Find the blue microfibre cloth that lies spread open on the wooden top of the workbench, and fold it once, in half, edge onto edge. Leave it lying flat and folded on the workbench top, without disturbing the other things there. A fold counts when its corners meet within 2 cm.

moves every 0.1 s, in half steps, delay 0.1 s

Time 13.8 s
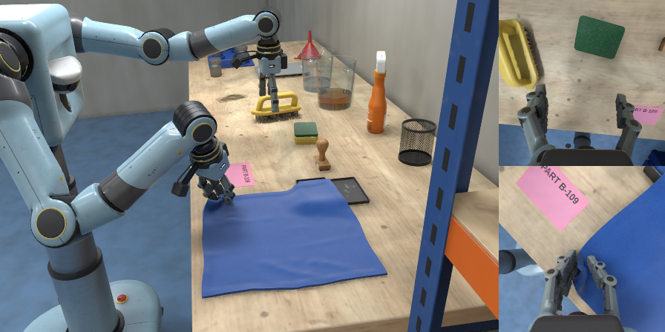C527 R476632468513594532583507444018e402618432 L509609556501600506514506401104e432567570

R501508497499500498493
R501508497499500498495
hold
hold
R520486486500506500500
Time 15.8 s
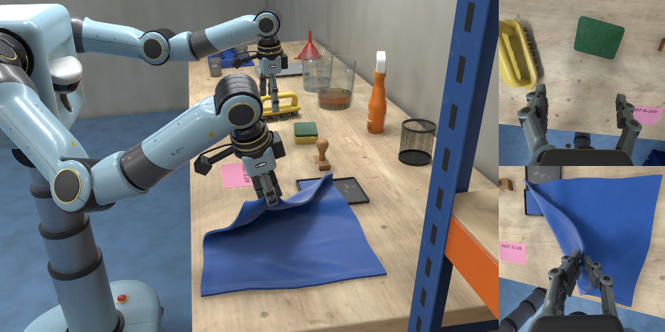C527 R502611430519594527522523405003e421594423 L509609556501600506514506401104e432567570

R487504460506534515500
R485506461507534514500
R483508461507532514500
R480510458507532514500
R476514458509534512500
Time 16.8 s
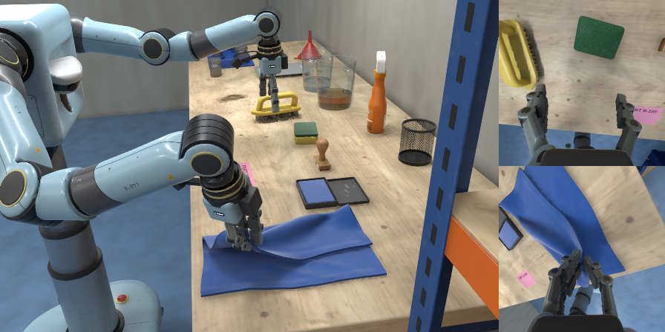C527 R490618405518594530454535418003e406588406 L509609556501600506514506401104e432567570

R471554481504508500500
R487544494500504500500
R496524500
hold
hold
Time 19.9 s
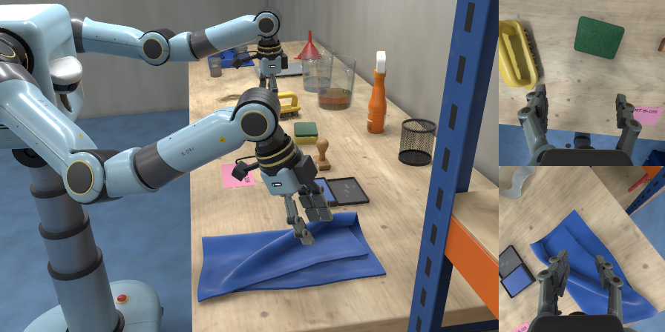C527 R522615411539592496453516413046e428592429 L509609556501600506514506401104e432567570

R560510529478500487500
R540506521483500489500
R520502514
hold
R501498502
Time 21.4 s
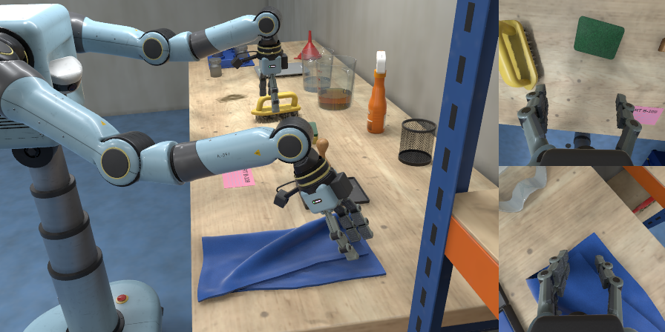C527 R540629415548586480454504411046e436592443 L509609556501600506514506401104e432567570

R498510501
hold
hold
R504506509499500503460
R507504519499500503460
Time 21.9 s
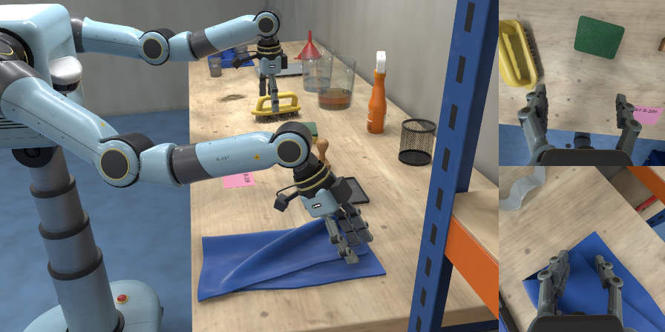C527 R540631415548585480454505411046e435592443 L509609556501600506514506401104e432567570

R508504522498500501460
R507504519498500501490
R504504509500500500490
R501506504500500500490
R501504502501500502490
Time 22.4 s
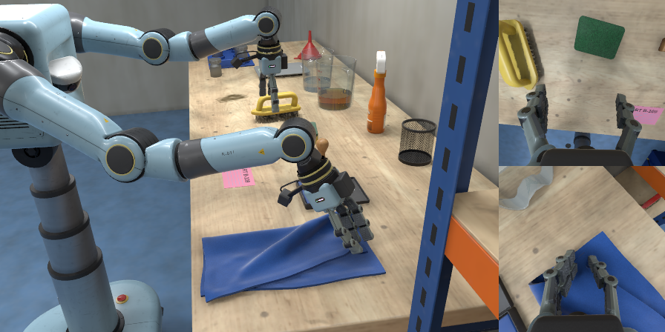C527 R542631419548585480454505411024e437591446 L509609556501600506514506401104e432567570

R498504501501500502490
R497506499498500501493
R498504501498500501493
R497506499501500502495
hold
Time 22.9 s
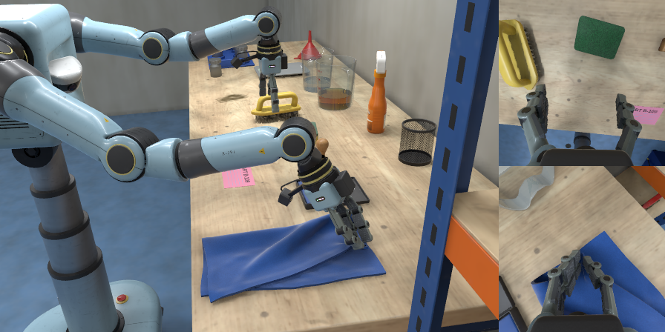C527 R542630420548585479454504411005e437591447 L509609556501600506514506401104e432567570

hold
R497506499498500501500
hold
hold
hold
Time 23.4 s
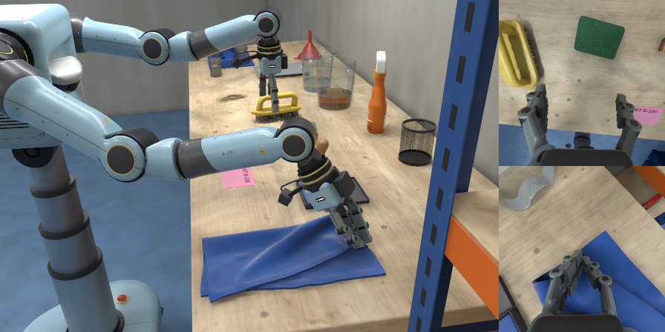C527 R542631420548585480454505411000e437591447 L509609556501600506514506401104e432567570

R497484499
R497466499
R500470500
hold
hold
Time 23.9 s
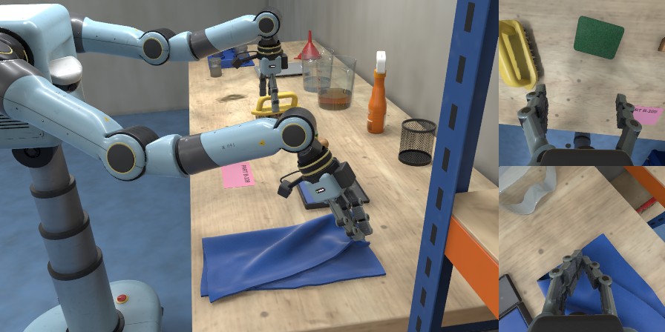C527 R542626419548585480454504411000e438590446 L509609556501600506514506401104e432567570

hold
hold
R493494498500492500540
R487490499501482502540
R480486497501476502540
R478482498501472502535
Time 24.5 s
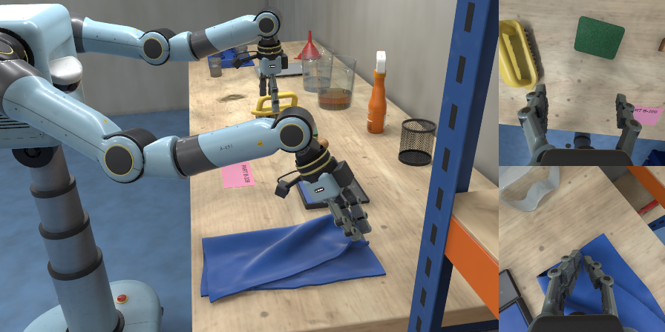C527 R541625419548586483460504408011e436591445 L509609556501600506514506401104e432567570

R475484496499470503500
R476484498499468503500
R478486498501472502500
R482486496501476504500
R486488497501482502500
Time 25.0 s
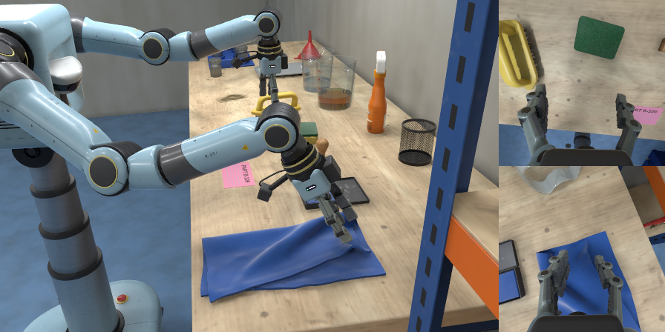C527 R535621419550587496486503401046e432594437 L509609556501600506514506401104e432567570

R489492500501486502500
hold
hold
R498498501
hold
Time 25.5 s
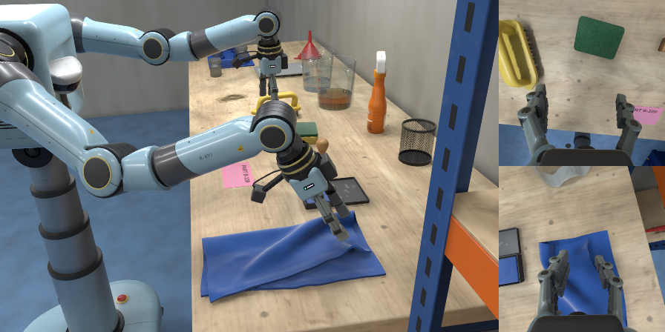C527 R532619418548588501496503400046e431593434 L509609556501600506514506401104e432567570

R500502500
R506516498
R513530495
R514534493
R512530493
R507526495
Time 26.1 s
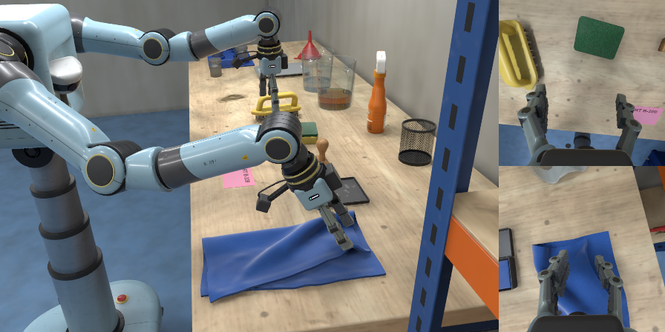C527 R534624418548588501496504400046e432592436 L509609556501600506514506401104e432567570

R502522499
R498520501
R498518501
hold
hold
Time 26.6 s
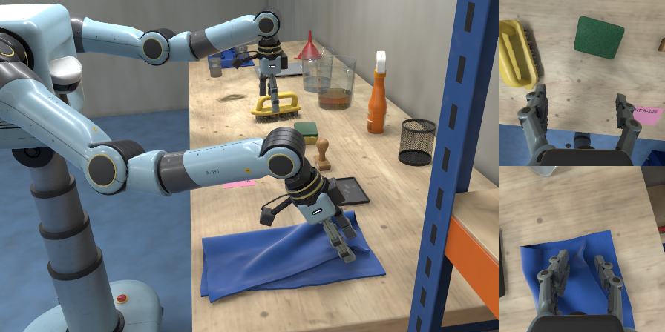C527 R536631417549587501496504400046e432592437 L509609556501600506514506401104e432567570

hold
hold
R500504511500500500460
R500504522500500500460
R498502524498500501460
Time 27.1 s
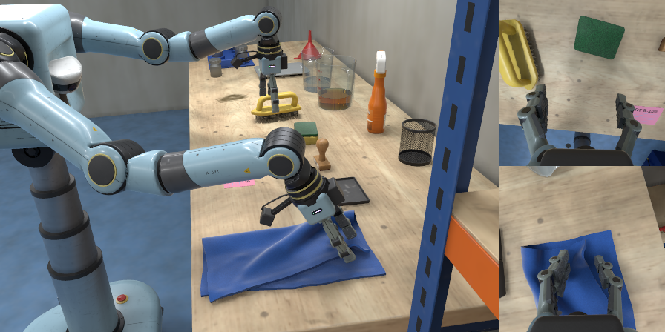C527 R536631418549587502496504400045e432593437 L509609556501600506514506401104e432567570

R500502522498500501461
hold
R499504503
hold
hold
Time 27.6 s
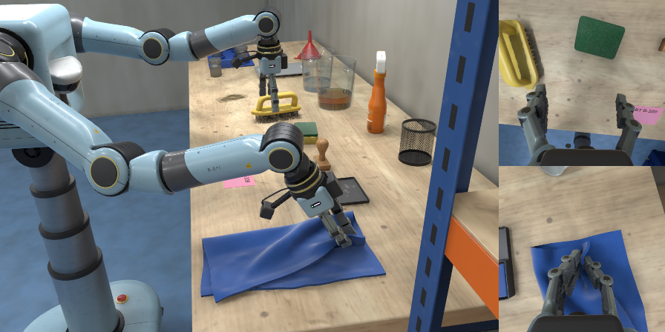C527 R536630422549587501496504400003e432595439 L509609556501600506514506401104e432567570

hold
R500490494
R501476485
R503468469
R507468455
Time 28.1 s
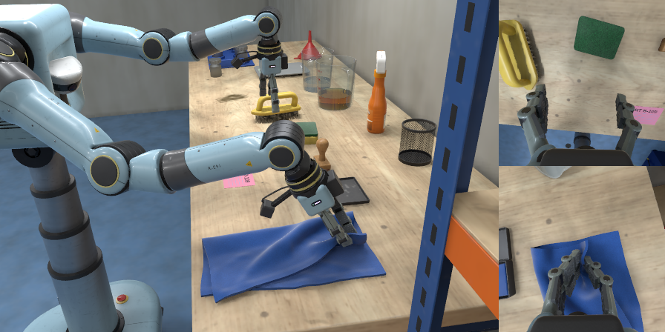C527 R536629421548588501496504400003e432593438 L509609556501600506514506401104e432567570

R506484453
R506502459
R504514471
R502514482
R499508492
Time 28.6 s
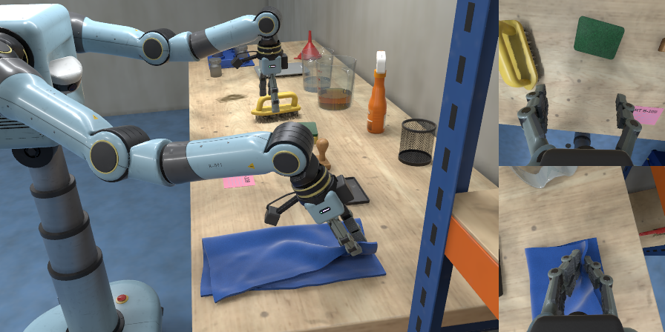C527 R538626410548588502496504400003e436585435 L509609556501600506514506401104e432567570

R499502498
hold
hold
hold
hold
R498496501
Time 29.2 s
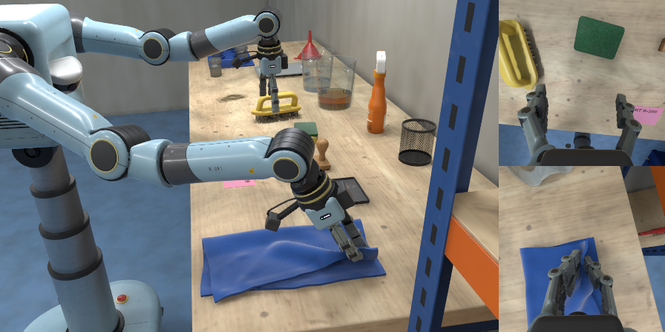C527 R538628409548587501496504400003e436584435 L509609556501600506514506401104e432567570

hold
hold
hold
R506494504
R512492508
R512496510
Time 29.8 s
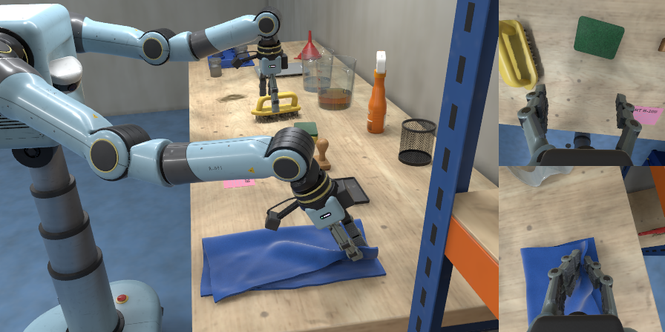C527 R538627409549587501496504400003e436584435 L509609556501600506514506401104e432567570

R509504507
R506502504
hold
hold
hold
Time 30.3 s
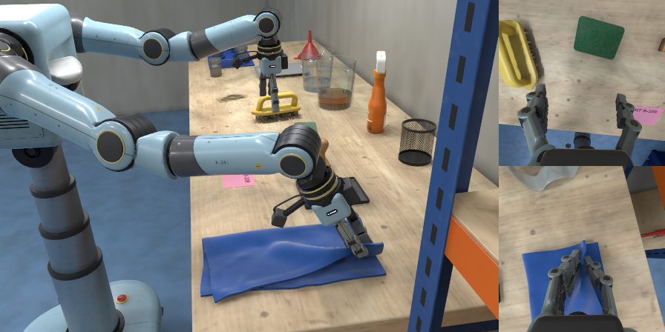C527 R541627411548587501496504400003e438581437 L509609556501600506514506401104e432567570

R498500501500500500533
hold
hold
hold
hold
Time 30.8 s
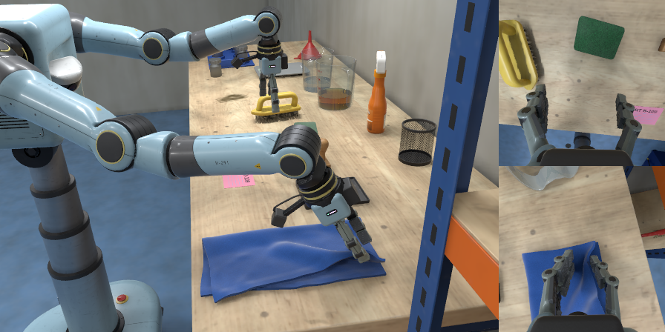C527 R541628411548587501496504400030e438581437 L509609556501600506514506401104e432567570

hold
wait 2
R499488475500500500510
R497472452
R484452463
R468438489
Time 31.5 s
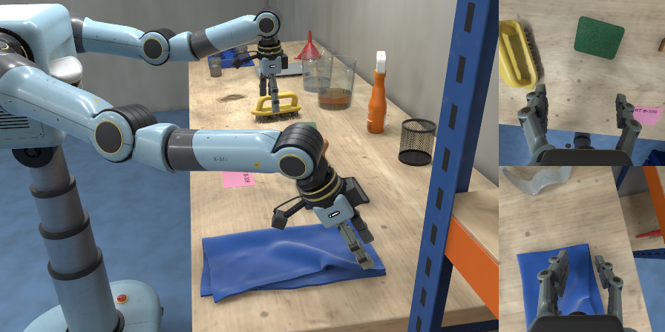C527 R541625406548587501496504400046e439575436 L509609556501600506514506401104e432567570

R454440502501506502500
R439456508502518506500
R433478508504528509500
R437492504506534511500
R446500499507536512500
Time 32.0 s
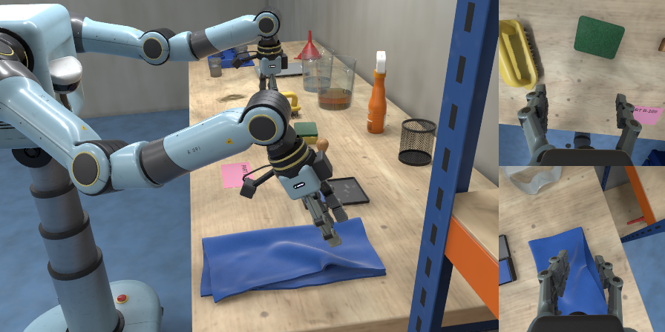C527 R528612405546589496484504401046e430588428 L509609556501600506514506401104e432567570

R450504497507536512500
R454506496507536512500
R453508494505536513500
R451510495505536513500
R449512496505536513500
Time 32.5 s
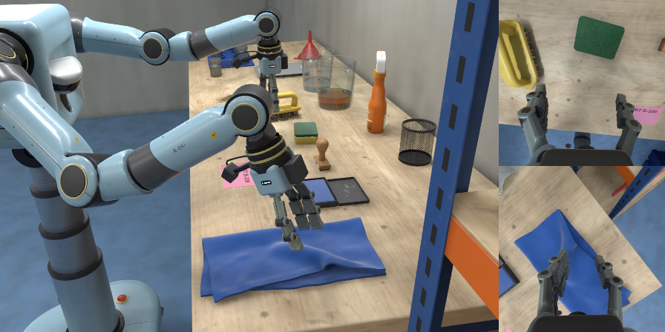C527 R513613404532594486448505415046e424593425 L509609556501600506514506401104e432567570

R447512496507536512500
R443512496507536512500
R436514494506536511500
R428516497507536508500
R424518496507536508500
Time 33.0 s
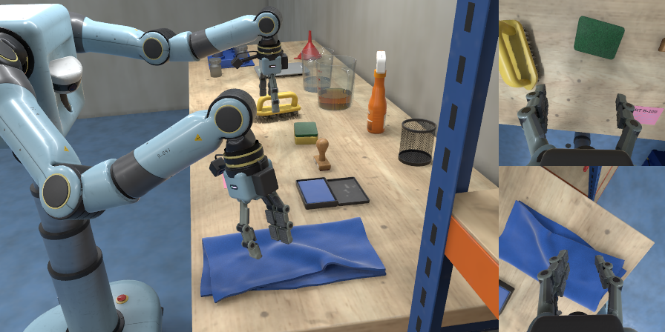C527 R498617403518597483423503437046e418596420 L509609556501600506514506401104e432567570

R419518496509534507500
R426516498508528505500
R442512498507522506500
R463508499505514507500
R483504500
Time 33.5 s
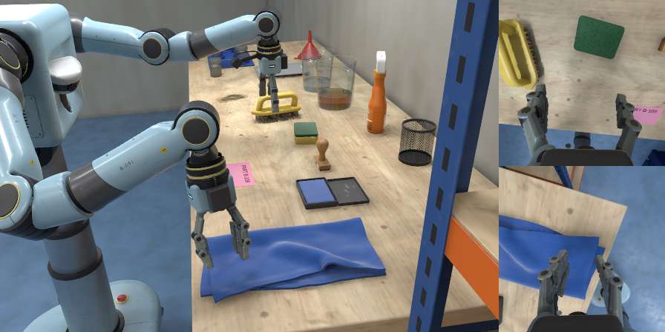C527 R480621402510598485409503459046e402595407 L509609556501600506514506401104e432567570

R494502502501502502500
hold
hold
R494514496500500504500
R490528491498502507500
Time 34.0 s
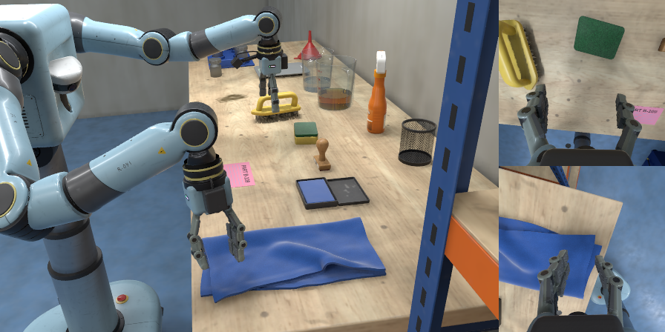C527 R479621402508599485408501460046e401594406 L509609556501600506514506401104e432567570

R490532491498502507500
R491528493498500505500
R494524496
R497522499
R500520500
